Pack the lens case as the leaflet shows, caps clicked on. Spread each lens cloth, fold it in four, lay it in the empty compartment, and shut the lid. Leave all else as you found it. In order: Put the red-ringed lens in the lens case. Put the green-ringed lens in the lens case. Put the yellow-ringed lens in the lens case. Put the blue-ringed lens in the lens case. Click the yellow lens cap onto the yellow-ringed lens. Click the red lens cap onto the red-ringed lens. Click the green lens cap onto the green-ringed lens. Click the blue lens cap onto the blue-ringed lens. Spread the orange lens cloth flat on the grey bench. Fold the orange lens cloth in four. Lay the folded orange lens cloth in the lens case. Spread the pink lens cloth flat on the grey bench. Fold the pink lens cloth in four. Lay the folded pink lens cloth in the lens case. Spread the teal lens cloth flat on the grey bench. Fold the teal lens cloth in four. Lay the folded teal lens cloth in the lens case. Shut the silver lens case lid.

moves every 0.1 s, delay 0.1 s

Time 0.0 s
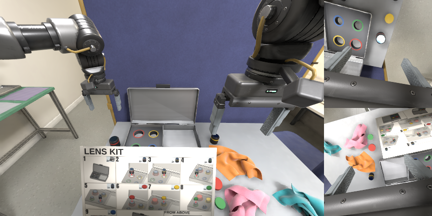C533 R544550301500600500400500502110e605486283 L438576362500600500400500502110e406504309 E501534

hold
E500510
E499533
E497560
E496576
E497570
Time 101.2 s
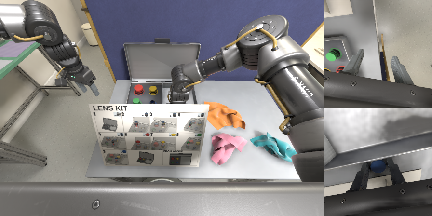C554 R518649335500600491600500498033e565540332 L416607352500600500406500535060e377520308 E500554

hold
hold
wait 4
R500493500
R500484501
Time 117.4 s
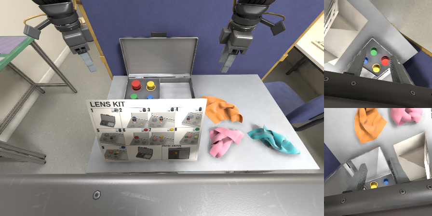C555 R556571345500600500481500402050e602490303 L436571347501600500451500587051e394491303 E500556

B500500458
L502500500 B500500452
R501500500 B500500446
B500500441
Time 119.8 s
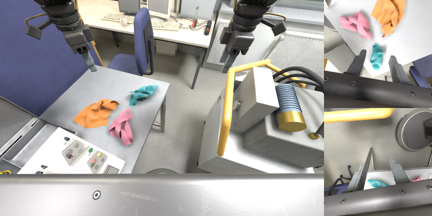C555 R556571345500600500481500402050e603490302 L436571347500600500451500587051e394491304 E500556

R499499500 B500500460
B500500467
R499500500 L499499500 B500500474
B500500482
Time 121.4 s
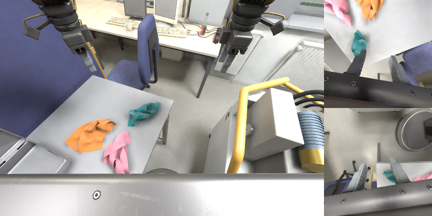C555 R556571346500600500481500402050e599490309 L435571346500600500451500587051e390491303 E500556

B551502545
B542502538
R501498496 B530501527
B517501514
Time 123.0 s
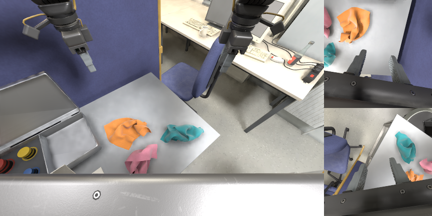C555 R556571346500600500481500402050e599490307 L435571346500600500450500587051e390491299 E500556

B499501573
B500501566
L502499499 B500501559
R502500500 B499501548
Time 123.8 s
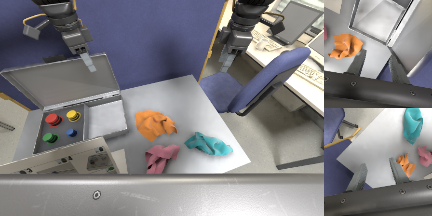C555 R556571346500600500481500402050e601490304 L436571346501600500450500587051e392491302 E500556

L502500501
hold
hold
hold
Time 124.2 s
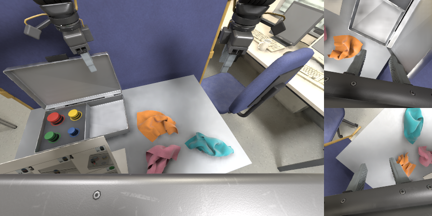C555 R556571345500600500481500402050e601490304 L436571347500600500451500587051e393491302 E500556

B500500500
hold
R501501500e501498502 L501501500e499498502
Re502496504 Le498496504
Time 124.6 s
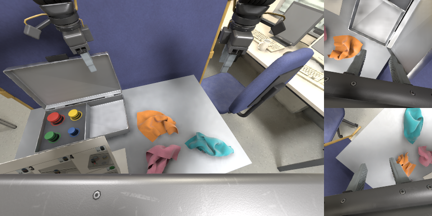C555 R556571345500600500481500402050e602490304 L436571347500600500451500587051e393491302 E500556

Re503494506 Le497493505
Re503492507 Le497492506
Re502491507 Le497491507
Re502490508 Le497491507
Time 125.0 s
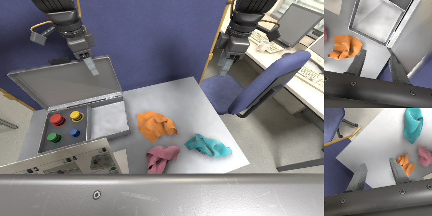C555 R556577345500600500481500402050e602493306 L436577347500600500451500587051e392494305 E500556

Re502491508 L500500500e497491507
Re502491507 Le497491507
Re502492506 Le498492506
R500499500e501493505 L500499500e498493505
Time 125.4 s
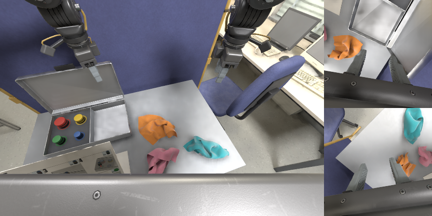C555 R556584345500600500481500402050e603497309 L436584347500600500451500587051e391498307 E500556

Re501495504 Le499495503
hold
hold
hold
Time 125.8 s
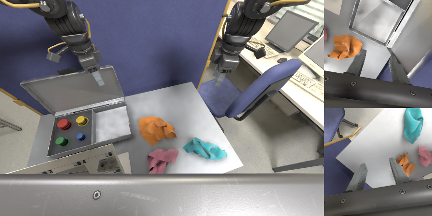C555 R556589345500600500481500402050e603500310 L436589347500600500451500587051e391500308 E500556

hold
hold
R495506495500503501500 L502503496500501500503
R490513489501506502500 L505508493500501500497
R484521483501510503500 L509513489500501500500
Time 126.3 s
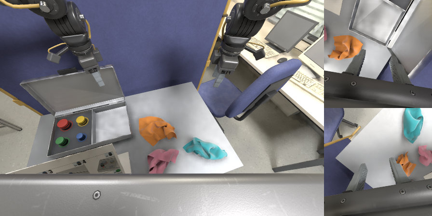C555 R554591344499600500478500402050e604501311 L437590346500600500452500588054e391501309 E500556

R481525479502512503500 L511515488500501500492
R478529476502514504500 L512517486500502500500
R476532475502515504500 L513519485500503500500
R475533474502516505500 L513519484500503500500
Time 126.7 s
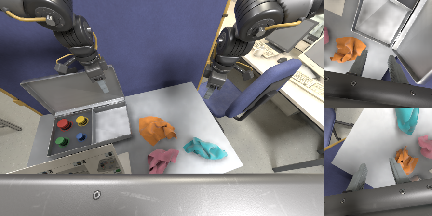C555 R546602335495600504461501408050e603508315 L441596340499600500454499589046e392504311 E500556

R475533474502516505500e486520516 L513520484500502500497
R475534473502516505500e481520517 L514520483500502500500
R475534474502516505500 L514520483500503500500
R476535475502516505500 L513519483
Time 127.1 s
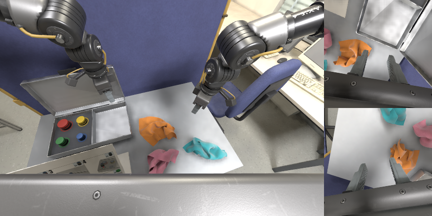C555 R536615325490599508442501419050e597517322 L446604334499600501457499590043e395508315 E500556

R477536477502515504495 L513519483500502499496
R480538479502513503500 L513519483500502499500e511509509
R481540481502510502493 L513520483500503500500
R482542483502509502500 L513520483499503500500
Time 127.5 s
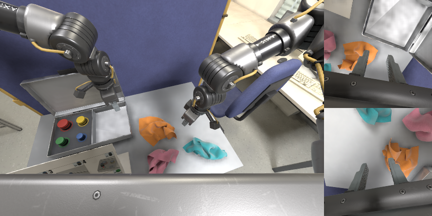C555 R528630317488598513428500431040e584529329 L451612327500600501459499591039e399512319 E500556

R483542485501508502496 L513520484499502500497
R486539486501507501500e469539508 L512518486500502500500
R487534488501506501500e472533506 L511515488500502500500
R490526491501505501500e479524502 L508511489
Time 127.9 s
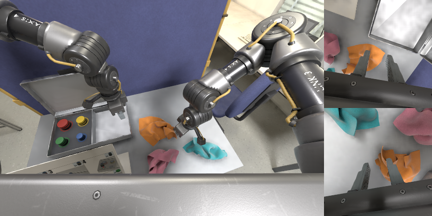C555 R522645311488598516422500438036e572544333 L456619322499600500462500593036e405517323 E500556

R493519494e487517501 L505508492500501500500
R496509497501502500500e493510500 L503504496
R499503499500501500503e498504499
R500500499500500500500
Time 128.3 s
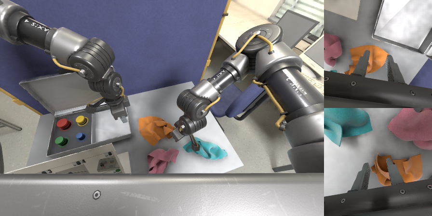C555 R520650310488598517419500441036e568549333 L457621320499600500463499593036e407519324 E500556

L500502499
R500499500500500500495
R500499500500500500500
hold
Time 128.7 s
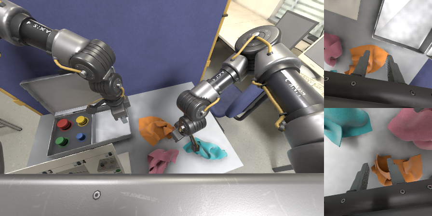C555 R520650310488598516420500441039e568549333 L457621320499600500463500593036e407518325 E500556

hold
R500500500
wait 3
R500503500
R499507501
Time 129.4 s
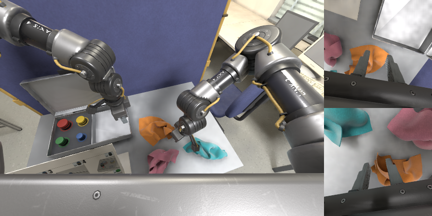C555 R520650310488598516420500441034e568549333 L457621320499600500463500593036e407518325 E500556

R499511502
R499514503
R499515504
R498516504e507521498
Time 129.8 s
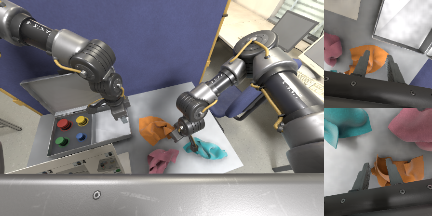C555 R520654311488598516420500440034e569553333 L457621320499600500463500593036e407518325 E500556

R497516504e509525497
R497517503e508526496
R497515503
R498513503
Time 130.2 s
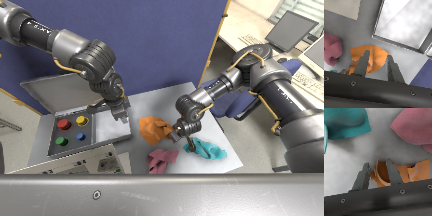C555 R519661312488598516420500441034e572563331 L457621320499600500463500593036e407518325 E500556

R498510503
R499507502
R499504501
R500502500
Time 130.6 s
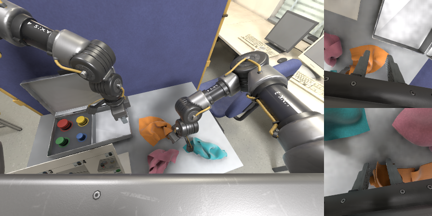C555 R518665313488598516420500441034e572566331 L457621320499600500463500593036e407518325 E500556

hold
hold
R500499500500500500465
hold
hold
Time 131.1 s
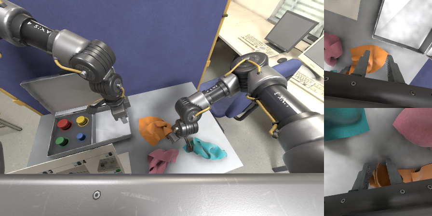C555 R518665313488598516420500441031e572566331 L457621320499600500463500593036e407518325 E500556

hold
hold
hold
hold
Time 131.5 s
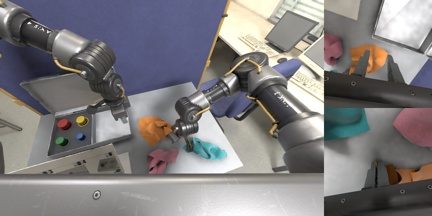C555 R518665313488598516420500441002e572566331 L457621320499600500463500593036e407518325 E500556

hold
R502496500
R504492500
R507487500
R508485501
R510484501500497500500
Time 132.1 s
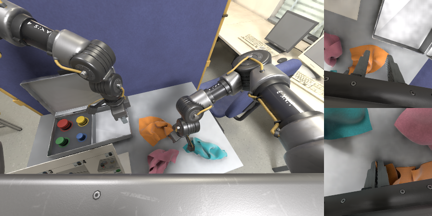C555 R520662314488598517420500441002e574563331 L457621320499600500463500593036e407518325 E500556

R512486501499493499500
R513489501499488498500
R514492500498484498500
R514493500498482498500e518489497
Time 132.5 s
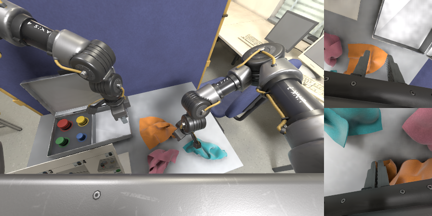C555 R524657314488598514427501432002e581558331 L457621320499600500463500593036e407518325 E500556

R514494500498482498500e520489498
R513495500498484498500e515491497
R512496500498486498500
R509497499499489499500
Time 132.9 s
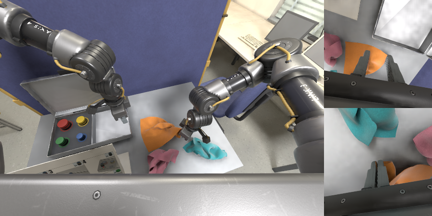C555 R529655314487599509442500419002e586555330 L457621320499600500463500593036e407518325 E500556

R506497500499492499500
R503498500
R501499500500498499500
R500500500
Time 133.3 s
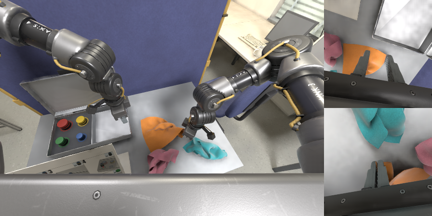C555 R532653314488599506452500412002e589553330 L457621320499600500463499593036e407518325 E500556

R500500500
hold
R501500502500499500500
R503500507500497500500
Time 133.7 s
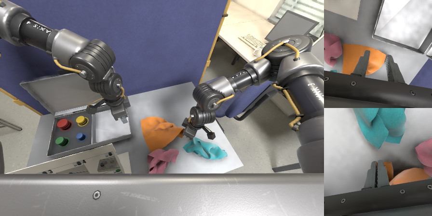C555 R532653314488599507452500412002e589553330 L457621320499600500463500593036e407518325 E500556

R504500513499494499500
R505500517499492498500
R506500520499491497500
R507499522500490497500
